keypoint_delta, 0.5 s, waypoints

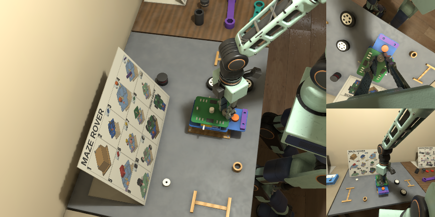R 124 1025 614, 1 100 1, 51 0 -86, 24. Base. Camera 1140, -7 85 52, 100 8 0

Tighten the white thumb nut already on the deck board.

R500500501493500511507500484 B500500500
